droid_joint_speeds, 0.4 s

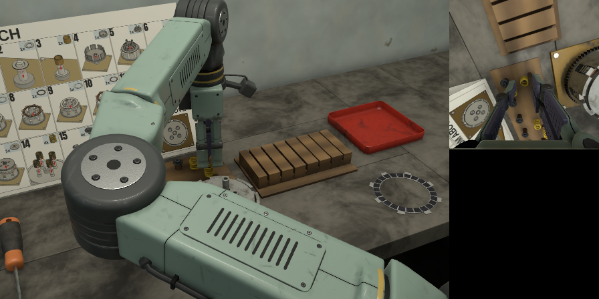R joints -42 100 83 88 80 98 67, 776 -30 58, -1 1 -100, -91 42 1, 29. Torso joints 568. Base. Camera 167 286 538, 71 -41 -57, -51 -86 -3

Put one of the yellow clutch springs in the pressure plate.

[0.00, -0.01, 0.01, 0.00, 0.01, -0.01, 0.00, 0.76, 0.000, 0.000, 0.000, 0.000]
